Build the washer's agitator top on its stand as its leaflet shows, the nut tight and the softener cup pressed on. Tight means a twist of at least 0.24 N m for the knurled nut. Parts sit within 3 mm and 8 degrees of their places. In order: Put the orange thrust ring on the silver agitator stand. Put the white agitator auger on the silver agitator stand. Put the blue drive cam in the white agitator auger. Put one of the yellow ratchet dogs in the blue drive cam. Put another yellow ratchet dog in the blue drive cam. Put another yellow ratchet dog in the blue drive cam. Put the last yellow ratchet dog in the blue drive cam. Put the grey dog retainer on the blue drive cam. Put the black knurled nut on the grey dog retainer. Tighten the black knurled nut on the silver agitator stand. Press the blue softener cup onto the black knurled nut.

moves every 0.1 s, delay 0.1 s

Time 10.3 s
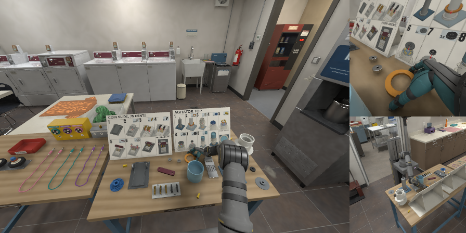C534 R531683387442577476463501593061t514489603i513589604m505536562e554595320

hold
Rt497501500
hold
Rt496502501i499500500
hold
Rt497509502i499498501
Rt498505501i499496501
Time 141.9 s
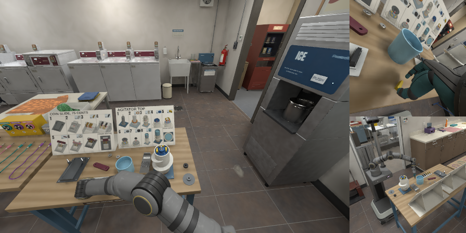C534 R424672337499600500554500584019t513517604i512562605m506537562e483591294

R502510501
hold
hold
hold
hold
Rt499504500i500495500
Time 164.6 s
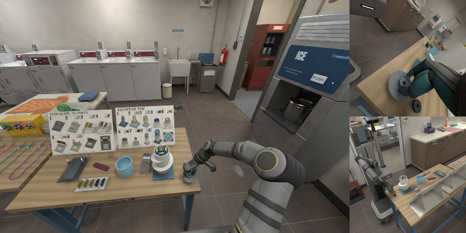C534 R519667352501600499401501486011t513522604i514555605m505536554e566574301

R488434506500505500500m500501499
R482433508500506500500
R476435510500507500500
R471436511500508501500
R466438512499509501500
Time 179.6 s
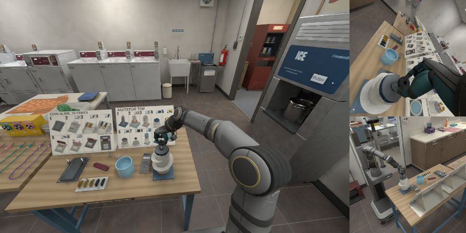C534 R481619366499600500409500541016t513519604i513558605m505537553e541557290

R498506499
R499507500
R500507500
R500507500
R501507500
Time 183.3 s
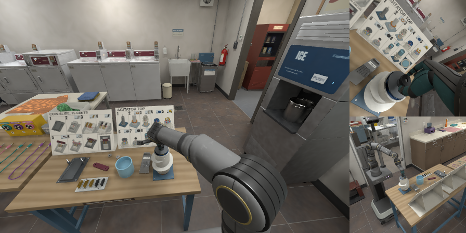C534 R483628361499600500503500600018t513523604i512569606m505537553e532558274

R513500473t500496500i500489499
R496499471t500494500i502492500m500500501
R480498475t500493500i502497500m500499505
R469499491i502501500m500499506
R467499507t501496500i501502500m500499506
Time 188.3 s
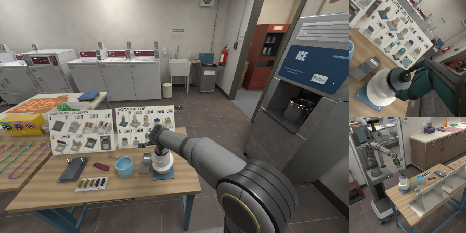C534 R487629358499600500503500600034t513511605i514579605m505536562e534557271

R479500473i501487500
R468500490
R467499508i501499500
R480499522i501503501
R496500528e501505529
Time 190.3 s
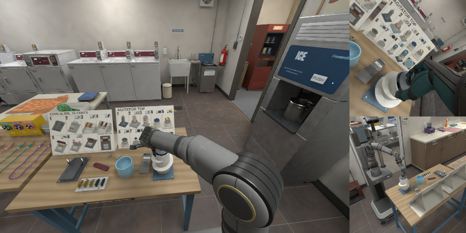C534 R475625360500600499504501600028t513511605i513567606m505536562e529553279

Ri499502499
hold
hold
Ri498494500
Ri498492500
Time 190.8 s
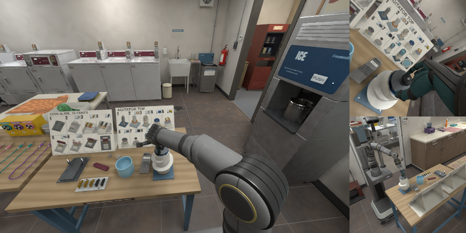C534 R479624362499600500503500600031t513511605i514574605m505536562e530553278

Ri498491500
Ri498490500
Ri499489500
Ri499488500
Ri500488499
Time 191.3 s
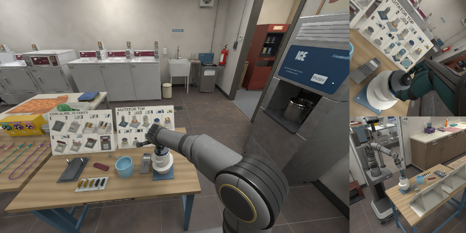C534 R479624362500600500504500600031t513511605i512573605m505536562e530553278

Ri500487499
Ri500486499
hold
Ri501485499
R504500496
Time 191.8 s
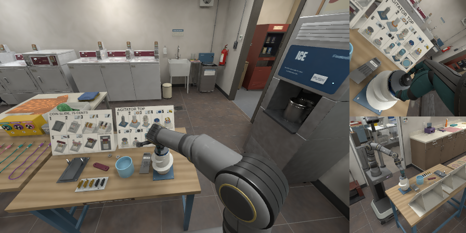C534 R479624363500600500504500600031t513511605i512572605m505536562e530553278

R513500493500500501500i501484499
R523499489i501484498
R525500480i501482498
R517500472
R496500470i502487498
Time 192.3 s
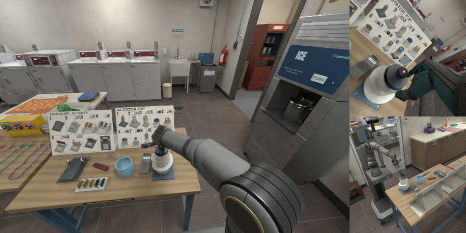C534 R485625359499600500504500600026t513511605i512562604m505536562e530552273

R478499476i500502501
R465499492i500511502
R462499509i500512502
R476499522
R494500528
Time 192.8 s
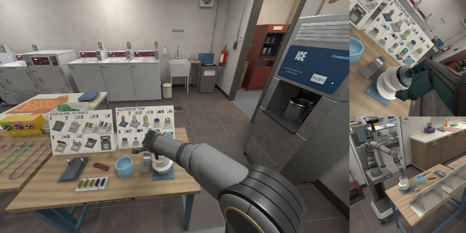C534 R476624355499600500504500600027t513511605i513566606m505536562e529552272

R513500524
R524500516
R531500506i499502500
R535500497500501500500i498503500
R533500485
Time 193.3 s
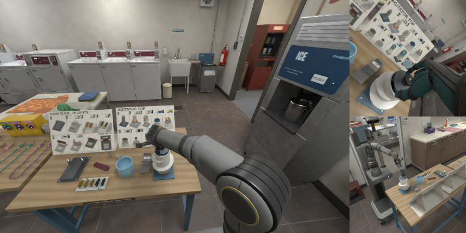C534 R480624362499600500503500600032t513511605i516575606m505536562e530553277

R520499474i498490500
R497499471i498490499
R479499476
R466499491i500499500
R463499507i501502501
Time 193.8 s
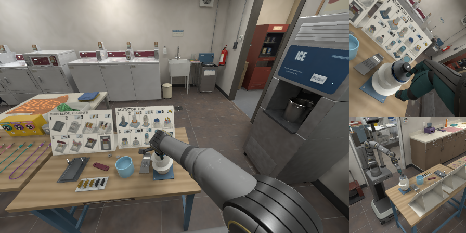C534 R482624353499600500504500600028t513511605i512566605m505536562e529551267

R476499522
R494500528i500501500
R512500524
R522500517
R522501516
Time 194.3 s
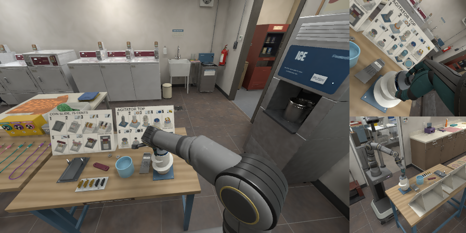C534 R476624360498600499503501600027t513511605i514565605m505536562e529553278

R519502519i498504500e507503511
R515502517i496502500
R508501510i496498500
Ri499498500
hold
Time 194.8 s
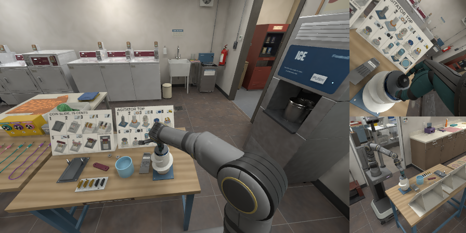C534 R480625365499600500504500600029t513511605i512569605m505536562e531554281

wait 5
Rt500498500i500502500m500500501
Rt500489500i501513498m499504510
Rt499474496i503528493m498521529
Rt499466489i504533488m498555532
Rt499470486i504529486m499567518
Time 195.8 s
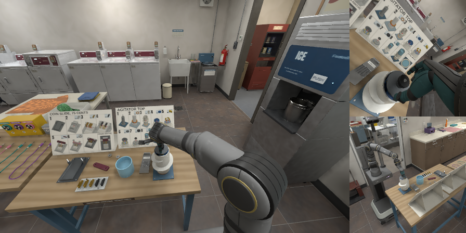C534 R481624365499600500504500600048t513500605i513581604m504540575e531554281

Rt499481487i503517490m500551502
Rt501491492
Rm500510495
hold
R500501502t500505505i500494505m500495505
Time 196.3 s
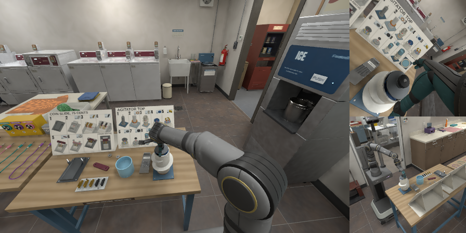C534 R481624365499600500504500600081t513469590i518610590m503607593e531554281

R499503504t500510508i500488509m500489509
R498504505500495500500t500511508i500487509m500488509
R498503504500486500500t500509506i500487509m500487508
R499502502499475500500i500488507m500487506
R500501501499464500500t500503502i500487506m500487504
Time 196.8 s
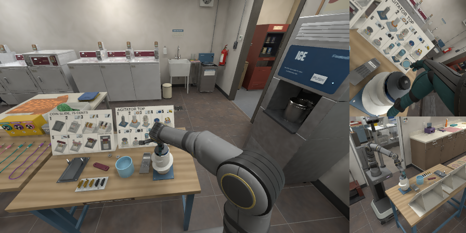C534 R480626366499600500499500600081t513480598i518597600m503597602e532554283

R500501501500460500500t500504502i500485503m500488501
R500500501501461501500t500506503i500489501m500489500
R501499501501469501500t500508504i500489500m500488500
Rt500512503i500490499m500488500
R501499501t500513502i500489500m500488500
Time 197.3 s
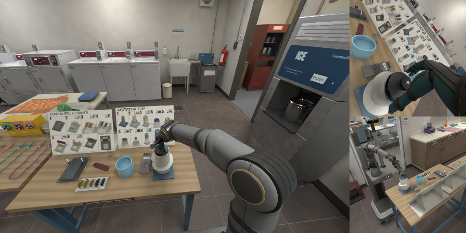C534 R480626366499600499454501589077t513487602i518577606m503577605e538554284

Ri500496500m500495500
R500500501500499500500t500509500i500495500m500496500
Rt500512500m500498500
Rt500512500
Rt500501500i500498500m500498500
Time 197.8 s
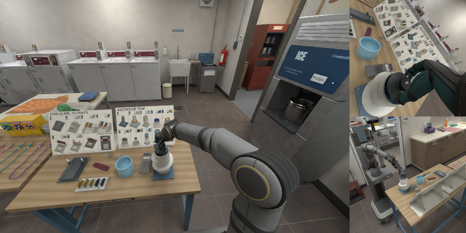C534 R480626366499600499447500585049t513504605i518566605m503566605e539555285

Rt500504500i500495500m500497500
Rt500504500i501500500m500499500
Rt500504500i500499500
Rt500503500i500502500m500501500
Rt500501500m500501500
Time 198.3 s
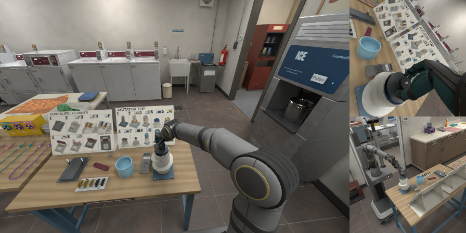C534 R480626366499600499447501585038t513513605i518564605m503564605e539555285

hold
Ri500501500
hold
R501499500t500504500i500497500m500497500
R502499499t500505500i500495500m500495500
R502498499t500505500i500495500m500495500
Rt500505500i500495500m500495500
Rt500505500i500495500m500495500
R501499500t499500500i500499500m500495500
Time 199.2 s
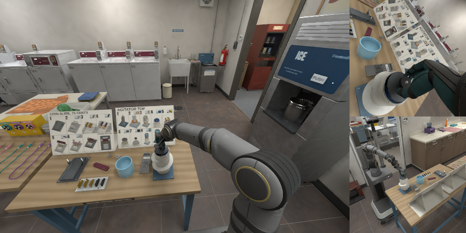C534 R480626366499600499447501585029t513518605i518560605m504560605e539555284

Rt500503500i500499500m500499500
Rt501516495i500491497m500496498
Rt502528491i499483495m500492497
Rt502524492i499484495m500492497
Rt503524492i499483495m500491497
R500499500500501500500
R501499500500507500500
R501499500500514500500m501492497
R501500500500519500500t503525491m501491497
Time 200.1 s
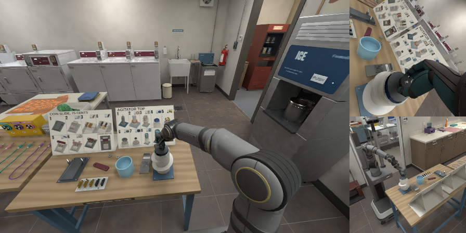C534 R480626366499600499448501586024t512521605i518558605m503557605e539555284

R501500500500522500500t504528489i499481493m501490496
R501499500500523500500t506531487i499479492m500489495
R501499500500523500500t506532486i499478492m500488495
R501499501500523500500
R501499501501523500500
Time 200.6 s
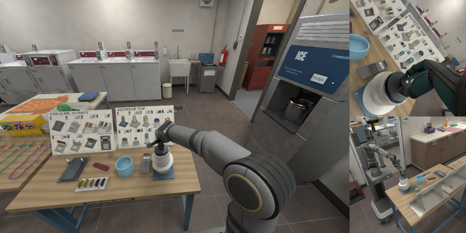C534 R480626366499600499473501596024t511521604i518558605m503558605e534553281

R501499501501523500500
R501499501501523500500t508532487
R502499501500523500500
R502499501500523500500
R501499501500523500500t510533486
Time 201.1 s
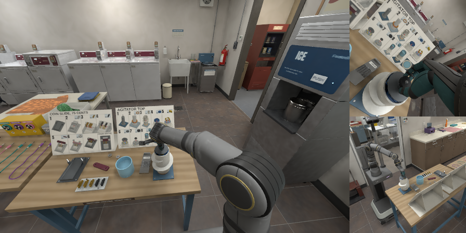C534 R480626366499600500503500600024t510521604i519557605m503558605e531554282

R501499501500522500500
R502499501500518500500
R503499500500514500500
R503499500500511500500
R503499500500509500500
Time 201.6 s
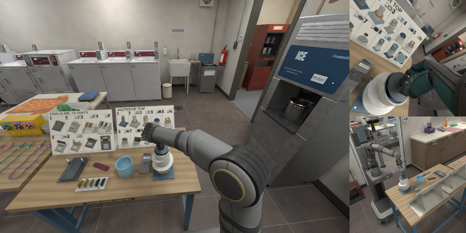C534 R480626367498600500529500596023t512521604i519556605m503557605e529556286

R503499500500508500500
R503499500500508500500
R503499500500508500500
R503499500500508500500
R503499500499508500500
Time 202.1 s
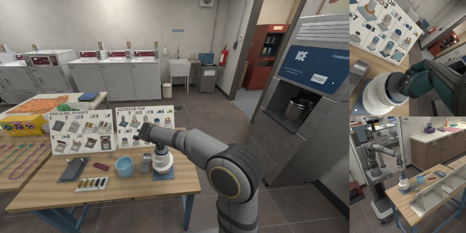C534 R480625367498600501539500592023t511521604i520556605m503557605e528556288

R503499500499508500500t510533486
R503499500500509500500
R503499500500509500500
R503499500500509500500
R503499500500508500500
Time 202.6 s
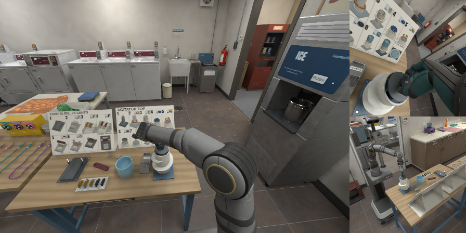C534 R480625367498600501548500588023t512521604i520556605m503557605e527557290

R503500500500508500500
R503500500500508500500
R503500500499508500500
R503500500499508500500
R503499499499508500500
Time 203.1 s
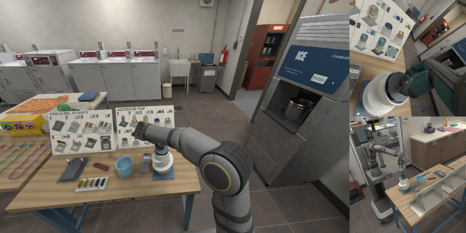C534 R480626367498600501557500582023t512521604i520556605m503557605e525558292

R501499500500500500500t510533485i497479491
hold
hold
hold
hold
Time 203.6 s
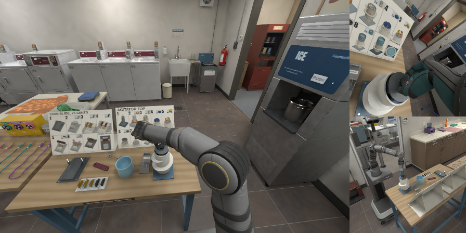C534 R480626367498600501558500582023t512521604i519556605m502558605e525559292

hold
R502500500500504500500
R503500500500508500500
hold
hold
hold
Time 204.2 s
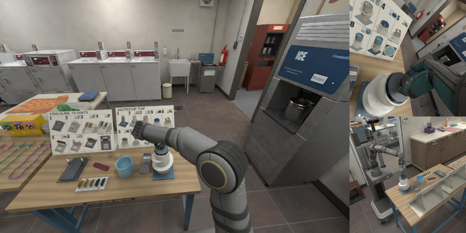C534 R480626367499600501562500579023t512521604i518556605m502558605e524559293

hold
R502499500500500500500
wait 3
Rt509529488i498482493m501489496
Rt504513497i499493498m501495499
R502499499499502501500t500499500i500501500m500501500
Rt500499500
